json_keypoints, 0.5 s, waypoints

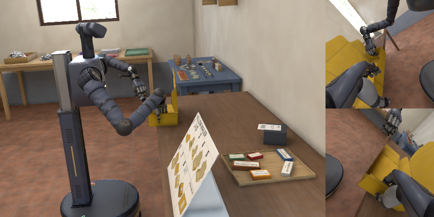R 437 -78 819, 0 0 -100, 3 100 0, 4, tips 15 39 122, 16 57 124, 4 58 123, -12 59 119, -28 59 110. L 318 222 886, 7 -20 -98, -34 92 -21, 72, tips 15 -3 124, 21 -90 125, 4 -91 125, -12 -92 122, -28 -93 108. Base. Camera 386 -2010 1517, 4 95 -31, 100 -6 -6
{"right": {"points": [436.6, -78.0, 938.9, 436.5, -89.5, 818.9, 437.2, -66.0, 819.0], "thumb": [14.5, 39.2, 121.8], "index": [16.1, 57.3, 123.8], "middle": [3.8, 58.1, 123.0], "ring": [-12.3, 58.9, 119.1], "little": [-27.9, 58.9, 109.5]}, "left": {"points": [310.0, 245.4, 1003.5, 302.0, 264.2, 876.6, 333.7, 179.7, 895.5], "thumb": [15.3, -3.4, 124.2], "index": [20.9, -90.5, 125.2], "middle": [4.2, -90.9, 125.4], "ring": [-12.4, -91.6, 122.0], "little": [-27.6, -92.8, 107.9]}, "base": [0.0, 0.0, 0.000]}

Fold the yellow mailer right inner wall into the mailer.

{"right": {"points": [437.0, -89.1, 939.8, 437.3, -87.4, 819.4, 437.9, -67.5, 821.4], "thumb": [20.5, 69.2, 106.8], "index": [19.3, 33.8, 113.2], "middle": [4.8, 49.1, 120.0], "ring": [-12.2, 57.6, 118.6], "little": [-27.1, 54.5, 108.7]}, "left": {"points": [310.2, 245.6, 1003.3, 302.1, 264.5, 876.4, 334.0, 179.8, 895.4], "thumb": [15.3, -3.3, 124.2], "index": [20.8, -90.7, 125.2], "middle": [4.2, -91.1, 124.8], "ring": [-12.4, -92.2, 122.0], "little": [-26.9, -93.1, 107.8]}, "base": [0.1, 0.0, 0.000]}
